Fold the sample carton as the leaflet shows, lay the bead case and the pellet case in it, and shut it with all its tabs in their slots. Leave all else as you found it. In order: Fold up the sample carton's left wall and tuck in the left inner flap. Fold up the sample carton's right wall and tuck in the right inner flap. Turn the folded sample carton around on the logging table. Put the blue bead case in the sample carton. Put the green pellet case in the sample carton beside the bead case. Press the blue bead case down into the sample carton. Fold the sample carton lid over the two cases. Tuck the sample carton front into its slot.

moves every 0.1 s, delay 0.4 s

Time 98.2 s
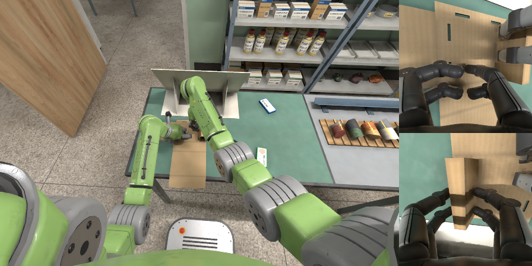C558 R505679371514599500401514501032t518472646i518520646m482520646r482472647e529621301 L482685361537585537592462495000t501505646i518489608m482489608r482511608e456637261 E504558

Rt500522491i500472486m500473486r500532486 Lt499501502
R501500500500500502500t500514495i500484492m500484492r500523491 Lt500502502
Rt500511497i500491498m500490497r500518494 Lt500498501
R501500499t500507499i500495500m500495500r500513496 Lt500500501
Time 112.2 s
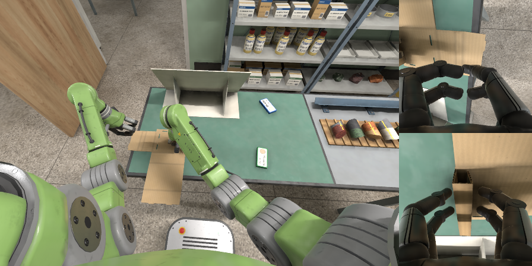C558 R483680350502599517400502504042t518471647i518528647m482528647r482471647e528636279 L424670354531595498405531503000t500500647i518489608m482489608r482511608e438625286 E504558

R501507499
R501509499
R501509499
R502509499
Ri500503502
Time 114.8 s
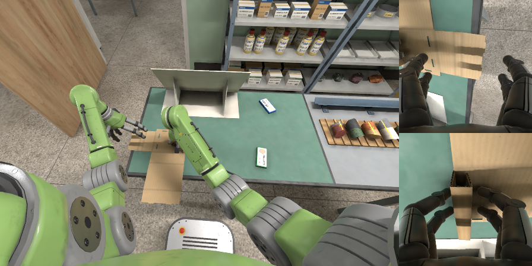C558 R483682351501599516400500504040t518471647i518527646m482529647r482471647e528636280 L424674354530595498405531503117t518566648i518434648m482433648r482567648e438627287 E504558

Ri500515503 L501512501500501500500t500494500i500512500m500512500r500488500
L501512500t500494500i500512500m500512500r500488500
L502512499t500494500i500505500m500509500r500491500
Ri500516503 L502508499t500493500i500505500
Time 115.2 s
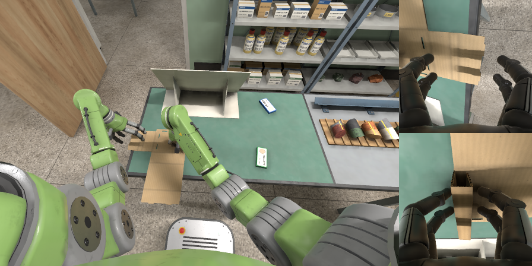C558 R483682350501599517400500504041t518471647i518527647m482529647r482471647e528636279 L424679354532595498405532503098t518557646i518443647m482443647r482557647e438629287 E504558

L503505499t500493500
L504504499500500499500t500501501i500507500m500505500r500494500
Ri500517503 L505504500t500502500i500502500m500502500r500498500
L505503500t500497500i500502500m500502500
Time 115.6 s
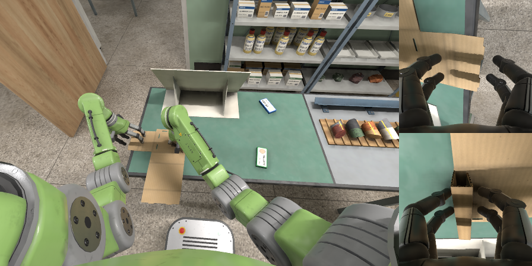C558 R483682350501599517400500504041t518471647i518527647m482529647r482471647e528636279 L424684354532595497405532504081t518550647i518453647m482455647r482545647e438631287 E504558

Ri500517502 L505501500
L505500499t500495500
Ri500518502 L505500499i500504500m500504500r500496500
L504501499t500495499i500509499m500510499r500490499
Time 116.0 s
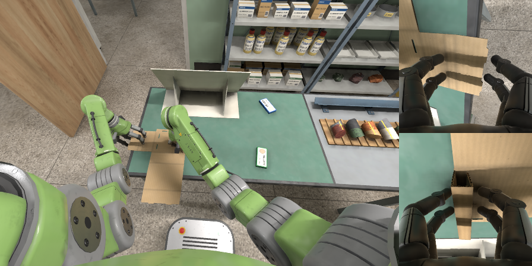C558 R483682350501599517400500504041t518471647i518528647m482529647r482471647e528636279 L426686354533595497406533504075t518548647i518458647m482457647r482542647e438631286 E504558

Lt500499500i500499500m500499500r500501500
Lt500498500m500497500r500503500
Ri500518503 Lr500506500
hold
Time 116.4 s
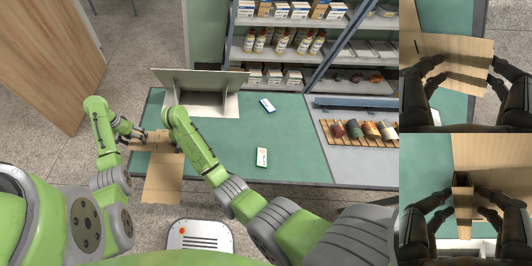C558 R483682350501599517400500504042t518471647i518528646m482529647r482471647e528636279 L428686354532595497406532504067t518544647i518461646m482461647r482539647e439632286 E504558

Lr500501500
L501499500500500503500t500498500
Ri500519503 L501497500501500507500
L502496499501500509500t500497500i500503500m500503500r500497500
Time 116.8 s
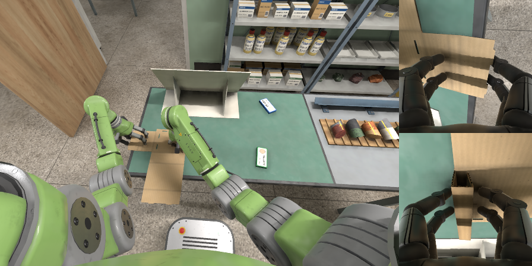C558 R483682350501599517400500504041t518471647i518528646m482529647r482471647e528636279 L428686354532595497406533504070t518544647i518458647m482458647r482543647e439632286 E504558

L503496499500500510500t500494499i500509499m500509499r500491499
L503496499500500510500t500490499i500514498m500514498r500486498
L503496500501500511500t500498500i500499500m500498500r500501500
L503496500501500511500t500498501i500496501m500495501r500504501
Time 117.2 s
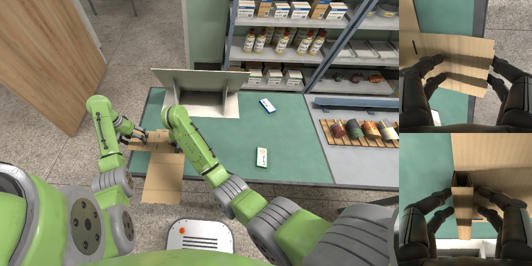C558 R483682350501599517400500504042t518471647i518528646m482529647r482471647e528636279 L428685354525597498403525505070t518543647i518458647m482458647r482542647e442633284 E504558

Ri500520504 L504496500500500510500r500507501
L503496500500500510500t500497500r500503500
L504496500501500510500t500496500r500501500
Ri500520503 L504497500501500511500t500498500i500503500m500504500r500496500
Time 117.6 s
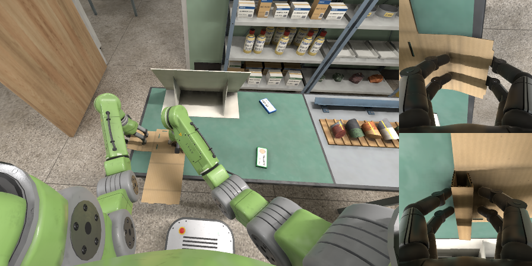C558 R483682350501599517400501504042t518471647i518528646m482529647r482471647e528636279 L428684354509600499401509505063t518542647i518463646m482463646r482537646e446634282 E504558

L504497500500500511500t500494499i500509499m500509499r500490499
L504497500500500510500t500490499i500514498m500515498r500485498
R501507499 L504498500500500510500i500513498r500487498
Ri500521503 L504498500501500511500t500487498i500512498m500512498r500488498
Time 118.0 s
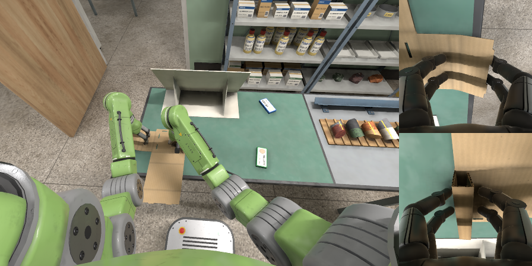C558 R483682350501599517400500504042t518471647i518528647m482529647r482471647e528636280 L429682354494600500400494505065t518542647i518461647m482461647r482540647e449635281 E504558

L505498499501500511500t500490499i500506499m500506499r500493499
R501507498 L506499499501500510500t500497500i500501500m500501500r500498500
Ri500521502 L506500499500500510500t500504501i500495501m500495501r500505501
L505500499500500508500
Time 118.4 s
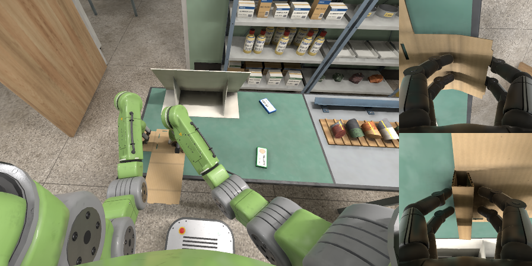C558 R483682351501599516400500504042t518471647i518528647m482529647r482471647e528636280 L429681354479598500402479505045t518536646i518476645m482475645r482528645e452636280 E504558

Lr500503500
hold
hold
L499500500i500500501m500500501r500500501
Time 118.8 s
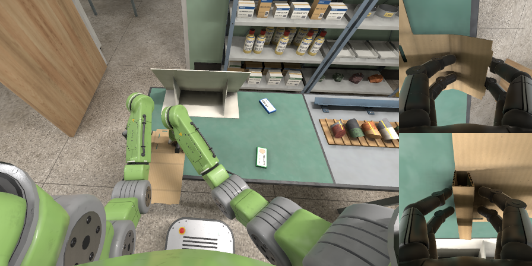C558 R483682350501599517400500504042t518471647i518529647m482529647r482471647e528636280 L430680354466594501406466505048t518538647i518475645m482475645r482529646e455637278 E504558

L498499500500500499500t500494499i500505500m500505500r500494500
L498498500500500498500t500491498i500510498m500510498r500489498
L498498500500500497500t500490498i500512497m500512497r500487497
Lt500490499i500512497m500512497r500488497
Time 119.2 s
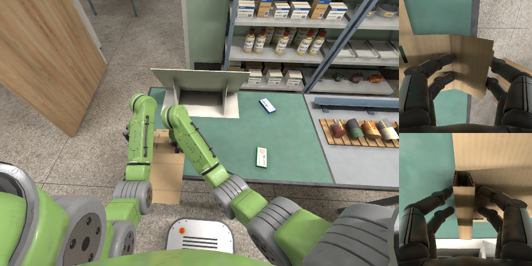C558 R483682350501599517400500504043t518471647i518529647m482529647r482471647e528636279 L430680354465594501406465505050t518539647i518473645m482473646r482530646e455638278 E504558

L499501499t500491499i500509498m500509498r500490498
L499502499t500492499i500507499m500507499r500492499
L498502500500500501500t500493499i500506499m500506499r500493499
Ri500519502 L497503500r500495500
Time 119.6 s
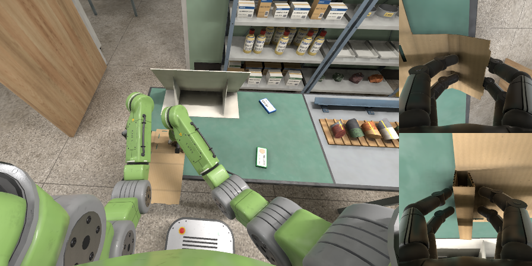C558 R483682350501599517400500504043t518471647i518529647m482529647r482471647e528636279 L430679354468595501405468505030t518531645i518484643m482484643r482521644e454637278 E504558

L497504500t500496500i500507498m500507498
L497504500500500501500i500509497m500508497
L497504500t500496499i500507498m500507498r500494498
L498504500t500495499
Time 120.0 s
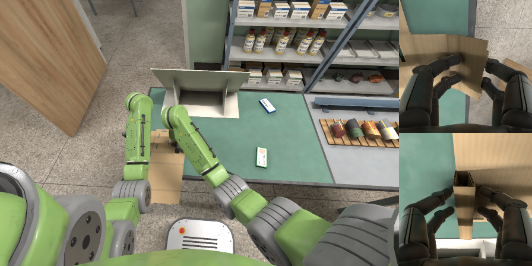C558 R483682351501599517400500504043t518471647i518530647m482529647r482471647e527636280 L429680354468595501405468505024t518526645i518486644m482486644r482516644e453637278 E504558

Ri500517502
L500503499
L501503499500500501500
Ri500516503 L501503499
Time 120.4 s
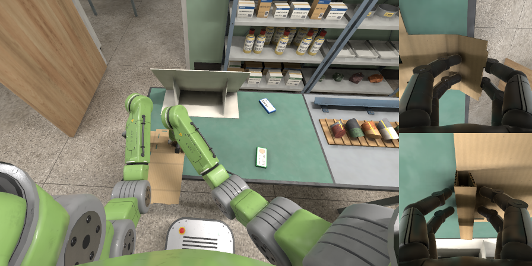C558 R483682351501599517400500504044t518471647i518531647m482529647r482471647e527636280 L428681354467595501406467505023t518525645i518486644m482486644r482515644e453638278 E504558

L501502499
hold
Ri500515503
hold
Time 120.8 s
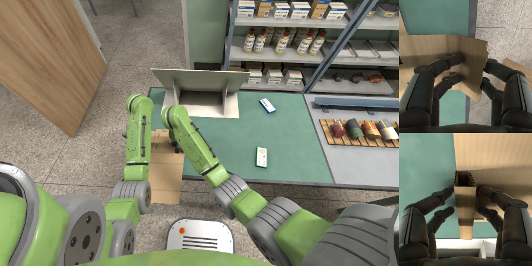C558 R483682350501599517400500504044t518471647i518531647m482529647r482471647e527636280 L429681354467594501406467505019t518523645i518488644m482488644r482514644e454638278 E504558

hold
L500502499
L501502499
Ri500515503 L502502499
L502502499499500501500m500502499
Ri500515502 L502502499t500494499i500506499m500505499r500492498
Ri500515502 L502502499500500502500i500505499
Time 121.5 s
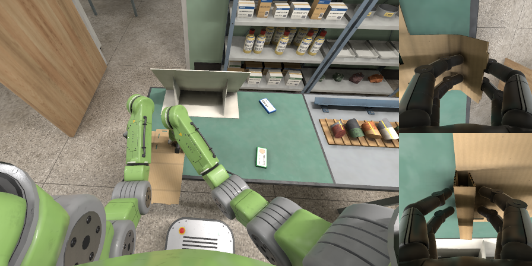C558 R483682350501599517400500504043t518471647i518530647m482529647r482471647e527636279 L429682354467594501406467505017t518522645i518490643m482490643r482514644e454638278 E504558

L502502499
L502502499t500498500i500504499m500504499r500492497
Ri500514503 Li500504499r500491497
Li500503499
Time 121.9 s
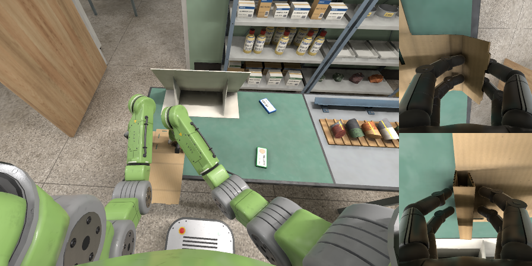C558 R483682350501599517400500504043t518471647i518530647m482529647r482471647e528636279 L430682354466594501406466505012t518520644i518492643m482492643r482513644e455638278 E504558

hold
hold
Lt500492497i500512494m500511495r500481491
L501501499t500483493i500523487m500523487r500470483
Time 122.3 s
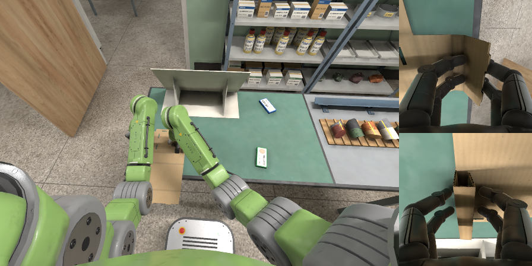C558 R483682350501599517400500504043t518471647i518530647m482529647r482471647e528636279 L431682354465594501406465504008t518518644i518494643m482494643r482513644e455638278 E504558

Ri500514502 L502501499500500501500t500482492i500526484m500526484r500467480
Ri500513502 L502501499500500502500t500488494i500526483m500526483r500468480
Lt500491495i500526483m500526483r500470481
L501500499
Li500525483
hold
